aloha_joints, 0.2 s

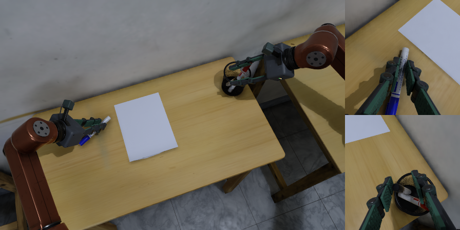R joints 74 54 -28 84 -96 74 -44, 782 -115 134, 41 54 -73, 91 -27 31, 40. L joints 64 59 -19 51 -88 85 -66, 812 373 27, 30 -53 -79, -87 -49 0, 14. Torso joints 156. Camera 352 255 935, 41 -14 -90, -33 -94 -1
[1.123, 1.026, -0.326, 0.888, -1.529, 1.476, -1.144, 0.10, 1.293, 0.943, -0.496, 1.460, -1.677, 1.293, -0.765, 0.29, 0.156]

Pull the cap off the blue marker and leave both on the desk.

[1.170, 1.039, -0.330, 0.930, -1.521, 1.504, -1.005, 0.00, 1.352, 0.964, -0.482, 1.463, -1.652, 1.345, -0.703, 0.33, 0.156]
